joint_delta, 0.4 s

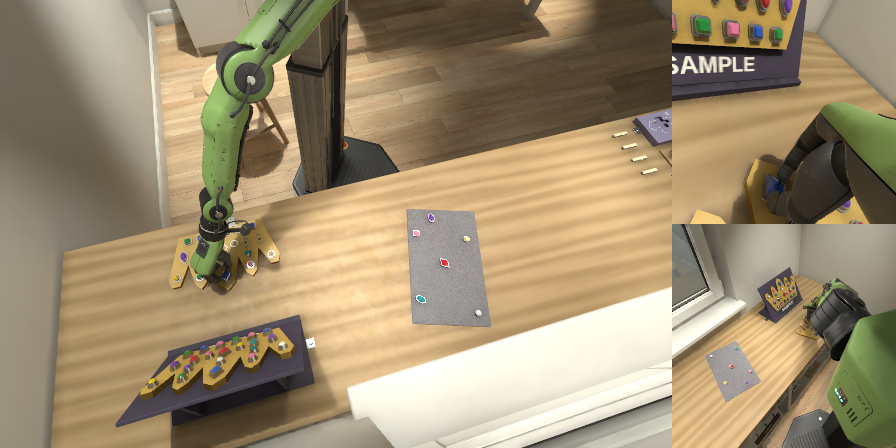R joints -56 47 38 0 149, -151 -705 33, 14 -2 -99, -35 -94 -3, 5, tips 16 34 124, 15 63 125, 6 45 64, -10 42 57. Torso joints 804. Base. Camera 202 -855 882, -12 40 -91, 96 29 0

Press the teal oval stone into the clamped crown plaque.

R426579636401582509t500493500i500504500m500500504r500498506 B500500500
